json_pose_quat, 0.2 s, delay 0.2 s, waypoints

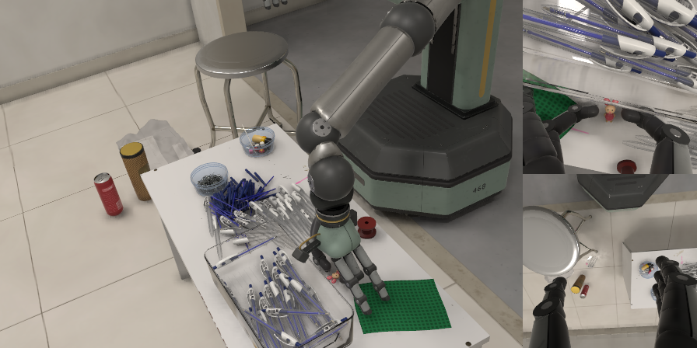R 442 -105 722, 0 0 -100, 0 100 0, 126, tips 0 -75 145, 23 74 147, 0 74 147, -23 74 147. L 651 559 406, 4 2 -100, 22 -98 -1, 28, tips 0 24 129, 23 -102 129, 0 -22 131, -23 -103 129. Camera 977 1178 1209, -26 -75 -61, -90 42 -14
{"right": {"position": [0.442, -0.105, 0.722], "rotation": [0.001, 0.001, 1.000, -0.001], "gripper": 0.126, "thumb": [0.000, -0.075, 0.145], "index": [0.023, 0.074, 0.147], "middle": [0.000, 0.074, 0.147], "ring": [-0.023, 0.074, 0.147]}, "left": {"position": [0.651, 0.559, 0.406], "rotation": [0.010, -0.994, -0.109, -0.023], "gripper": 0.028, "thumb": [0.000, 0.024, 0.129], "index": [0.023, -0.102, 0.129], "middle": [0.000, -0.022, 0.131], "ring": [-0.023, -0.103, 0.129]}}

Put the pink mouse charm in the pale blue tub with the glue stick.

{"right": {"rotation": [0.000, 0.000, 1.000, -0.001]}, "left": {"position": [0.651, 0.558, 0.403], "middle": [0.000, -0.023, 0.131], "ring": [-0.023, -0.102, 0.129]}}
